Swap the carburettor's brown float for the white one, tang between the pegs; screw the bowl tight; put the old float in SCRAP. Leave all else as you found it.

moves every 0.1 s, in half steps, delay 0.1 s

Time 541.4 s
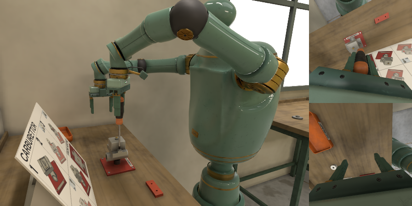C513 R437575498498600500590501544080e482520555 L471555428500600499494499400029e520480379

L502504500502392498500e498506498
L504496500502432498500
L504488500502484500500
L502488500500544498500
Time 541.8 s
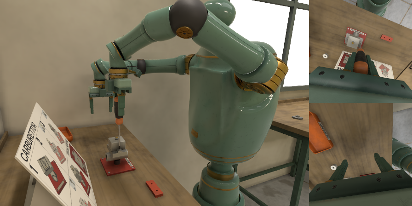C513 R436575497499600500590501544080e482520555 L471554429500600500553499415029e520479380

L500494500500590498500
L500498498500606500500
L500500498500610500500
L500500500500610500500
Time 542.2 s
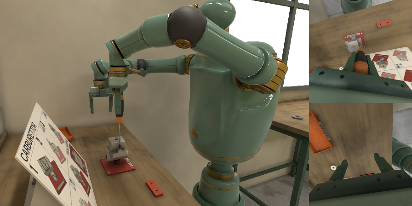C513 R436575497499600500590501544080e482520555 L471553428501600499489499401029e519485377

L500498500500610500500
L500498500500610500500
L500500500500610500500
L500500502500610500500
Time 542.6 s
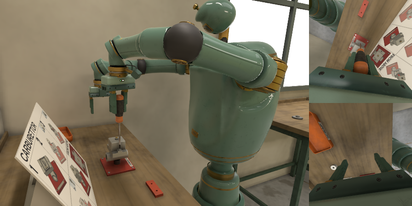C513 R436575497499600500590501544080e482520555 L470553428500600499418500443029e517494374

L500500502500612500500
L500500502500612502500
L500500502500610502500
L500500502500610500500
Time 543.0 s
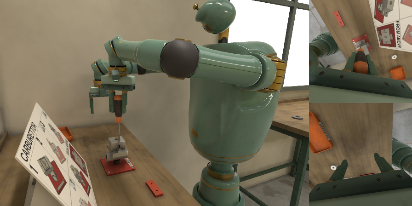C513 R436575498499600500590501544080e482520555 L469553428499600499403499525029e516503373

L500500502500610500500
L502500502500610500500
L502498502500610500500
L502498502500612500500
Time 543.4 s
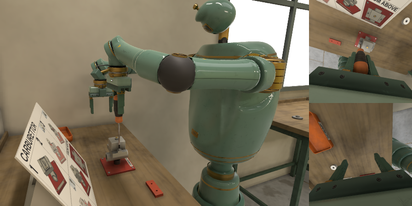C513 R436575497499600500590501544080e482520555 L469553429499600500455499589029e515511374

L502500500500610500500
L502500500500610502500
L504498502500612502500e498526508
L504498502500610500500e500506502
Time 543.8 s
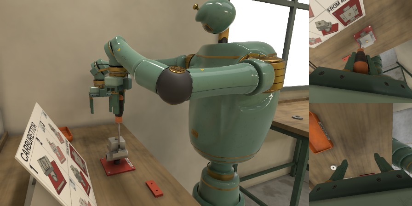C513 R436575497499600500590501544080e482520555 L469553430499600501539499592029e514519376

L502502500500602500500e500502500
L500510500500562500500
L502514500500520500500
L502512500
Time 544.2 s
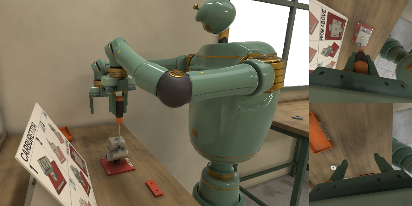C513 R437575497498600500590501544080e482520555 L470554430500600501584500554029e514521376

hold
hold
L500500500
L502490500
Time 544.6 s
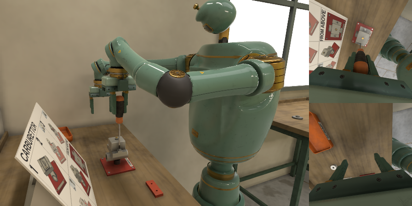C513 R437575498498600500590501544080e482520555 L470554430500600501584500554029e514521376

L502488500
L502492500500500500500
hold
hold
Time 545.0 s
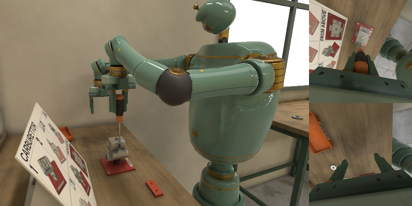C513 R436575497499600500590501544080e482520555 L470553430500600501584499554029e514520376

hold
L502502498
L504506496
L502508496
L502508498
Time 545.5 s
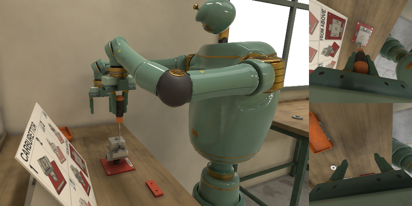C513 R436575498499600500590501544080e482520555 L470554429500600501584499554029e514521376

L502506500
L502508502
hold
hold
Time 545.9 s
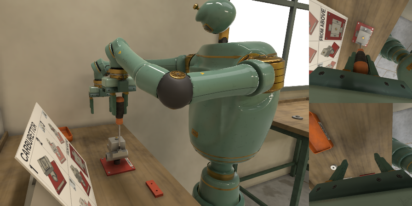C513 R437575498498600500590501544080e482520555 L470555429499600501584500554029e514522375

hold
L502506500500452498500
L502504500500406500500
L502504500500390498500
L500504500500388498500
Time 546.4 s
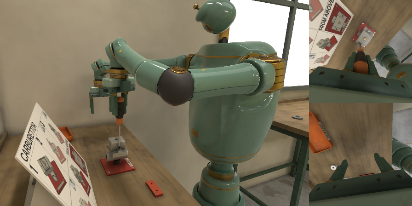C513 R437575497498600500590501544080e482520555 L470555429498600501560500580029e515518374

L500504500500388498500e502468496
L500504500500388498500
L500504500500388498500
L502506500500388498500
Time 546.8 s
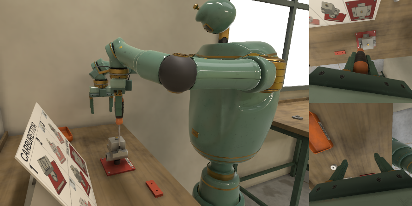C513 R437575498498600500590501544080e482520555 L469555429498600500479499598029e515510373

L502506500500388500500
L500504500500388500500
L500504500502386498500
L500504500500386498500
